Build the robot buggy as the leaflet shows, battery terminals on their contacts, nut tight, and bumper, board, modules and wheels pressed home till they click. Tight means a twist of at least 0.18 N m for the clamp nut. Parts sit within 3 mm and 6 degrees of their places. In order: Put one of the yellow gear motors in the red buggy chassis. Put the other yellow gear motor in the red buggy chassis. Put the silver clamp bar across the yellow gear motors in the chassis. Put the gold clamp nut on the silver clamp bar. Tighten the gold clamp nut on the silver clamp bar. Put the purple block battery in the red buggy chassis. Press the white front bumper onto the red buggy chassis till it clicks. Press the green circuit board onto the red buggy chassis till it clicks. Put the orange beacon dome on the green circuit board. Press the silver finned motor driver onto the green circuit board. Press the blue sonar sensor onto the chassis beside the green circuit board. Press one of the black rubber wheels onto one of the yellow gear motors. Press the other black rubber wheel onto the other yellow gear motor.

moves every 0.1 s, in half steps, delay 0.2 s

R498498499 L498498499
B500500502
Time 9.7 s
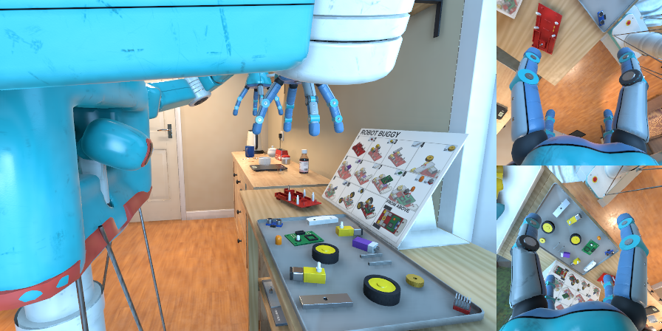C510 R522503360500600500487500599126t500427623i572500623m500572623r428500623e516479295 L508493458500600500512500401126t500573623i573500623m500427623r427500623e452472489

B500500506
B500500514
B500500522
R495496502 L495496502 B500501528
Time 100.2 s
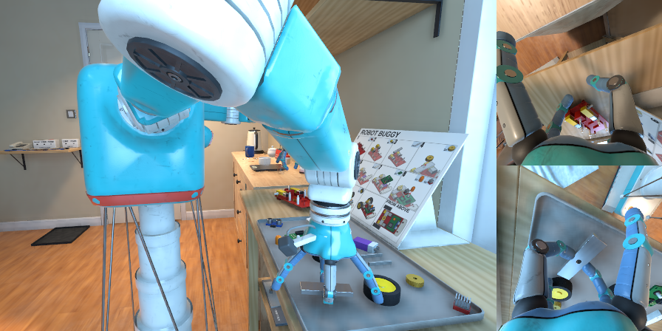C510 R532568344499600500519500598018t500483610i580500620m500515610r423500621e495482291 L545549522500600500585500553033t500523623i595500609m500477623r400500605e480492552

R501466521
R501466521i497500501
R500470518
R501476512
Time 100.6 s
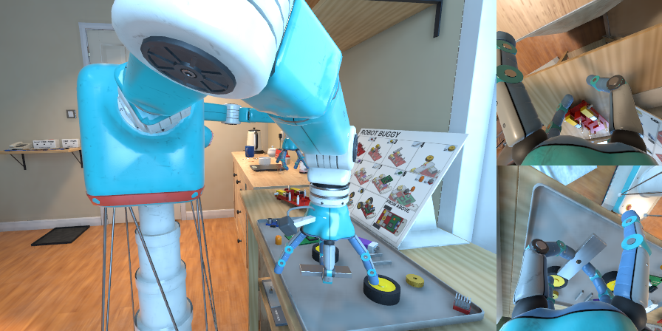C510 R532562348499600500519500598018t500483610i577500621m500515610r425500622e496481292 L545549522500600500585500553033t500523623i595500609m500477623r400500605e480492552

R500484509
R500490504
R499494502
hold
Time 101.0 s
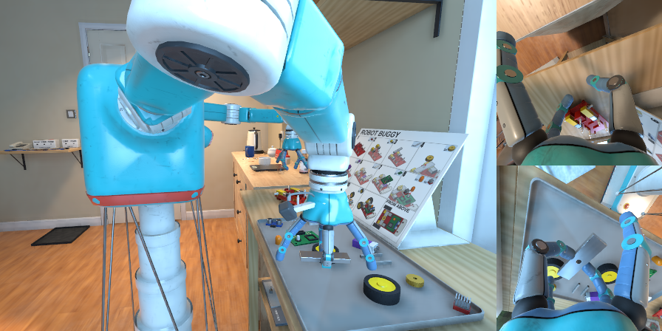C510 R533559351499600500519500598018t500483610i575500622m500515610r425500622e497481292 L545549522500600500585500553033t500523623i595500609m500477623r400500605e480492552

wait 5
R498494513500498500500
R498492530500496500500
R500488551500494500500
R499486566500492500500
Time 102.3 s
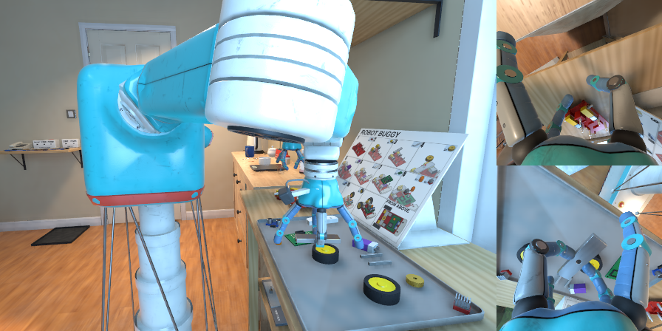C510 R533556368499600500513500599018t500483610i575500622m500515610r425500622e512495301 L545549522500600500585500553033t500523623i595500609m500477623r400500605e480492552

R499484584500490500500
R500486587501490498500
R503488586501490498500
R503486586500490500500
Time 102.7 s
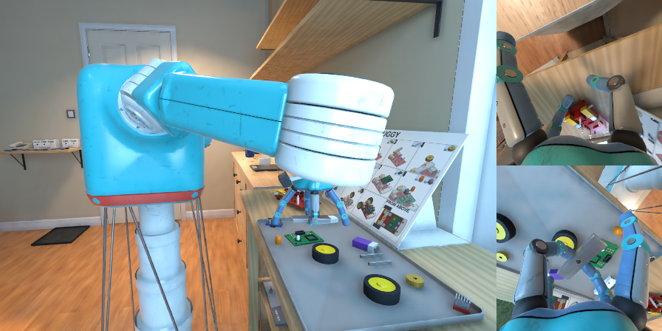C510 R534553387500600500505500600018t500483610i575500622m500515610r425500622e525504317 L546549522500600500585500553033t500523623i595500609m500477623r400500605e480492552

R503486584500490500500
R503486584501490498500
R499486584501490498500
R496486585500488500500
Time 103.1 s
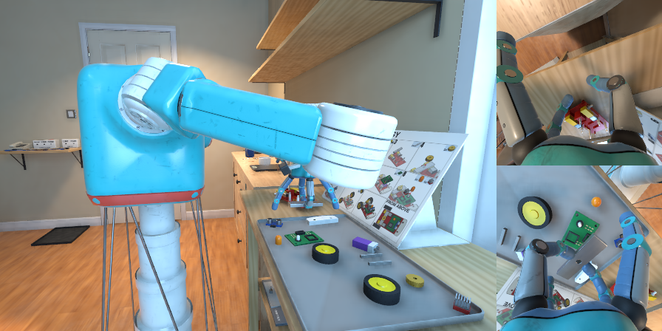C510 R536551406500600500497500600018t500483610i575500622m500515610r425500622e534507336 L546549522500600500585500553033t500523623i595500609m500477623r400500605e480492552

R498494586500488500500
R501500585501490498500
R499502584501490498500
R499500584503490499500
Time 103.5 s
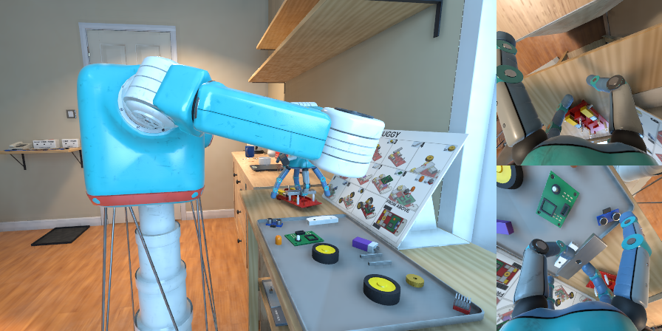C510 R536550425500600500488500599018t500483610i575500622m500515610r425500622e539508356 L546549522500600500585500553033t500523623i595500609m500477623r400500605e480492552

R499500584502490501500
R501500585500490500500
R500502587501490498500
R500504587501490498500
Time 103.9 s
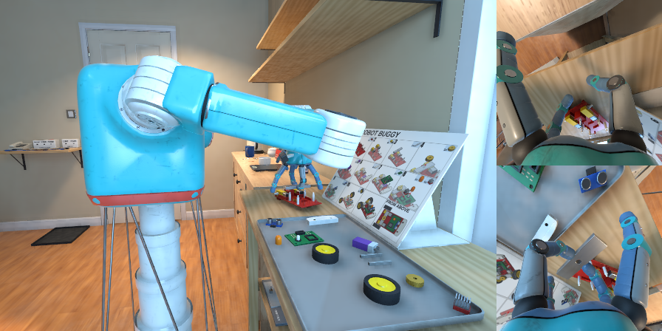C510 R537551444500600500481500598018t500483610i575500622m500515610r425500622e538507374 L546549522500600500585500553033t500523623i595500609m500477623r400500605e480492552

R499506584501490498500
R498508586501490498500
R499512584501490498500
R499516580503490499500
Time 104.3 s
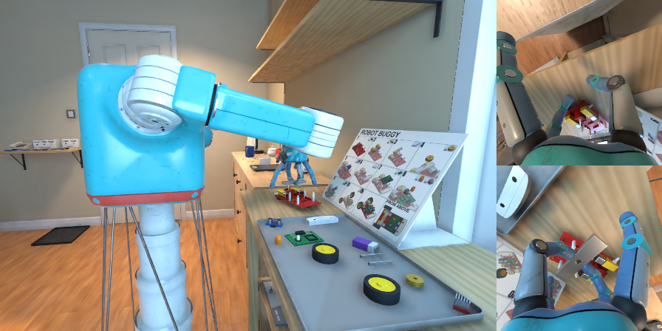C510 R538553463500600500473500596018t500483610i575500622m500515610r425500622e533505393 L546549522500600500585500553033t500523623i595500609m500477623r400500605e480492552

R500518569503492499500
R501516558501494498500
R499510542501494498500
R498504526
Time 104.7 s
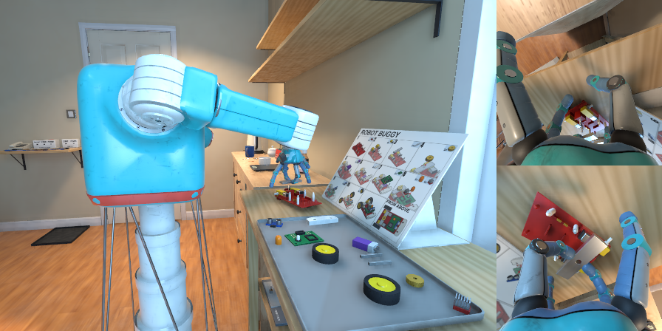C510 R538557479501600501467500594018t500483610i575500622m500515610r425500622e524503410 L546549522500600500585500553033t500523623i595500609m500477623r400500605e480492552

R498500513
hold
hold
hold
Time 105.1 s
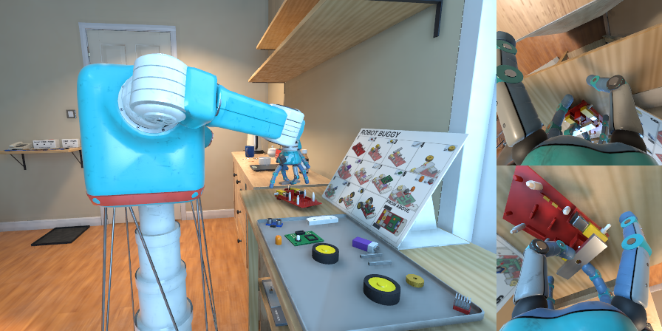C510 R538558485501600501465500594018t500483610i575500622m500515610r425500622e521502414 L546549522500600500585500553033t500523623i595500609m500477623r400500605e480492552

hold
hold
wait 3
R496498498500498500500
hold
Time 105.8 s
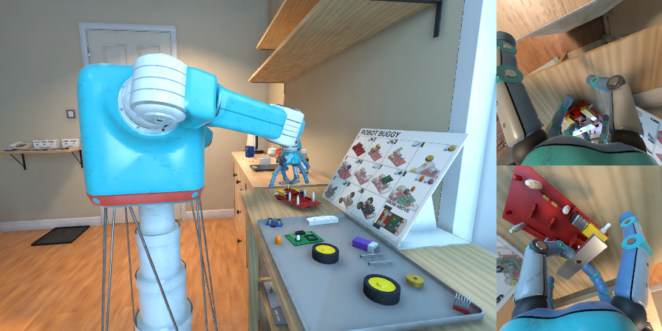C510 R538558485501600501465500594018t500483610i575500622m500515610r425500622e521502414 L546549522500600500585500553033t500523623i595500609m500477623r400500605e480492552

R499500497499496502500
R499502497
R496504498500496500500
R496504498500496500500
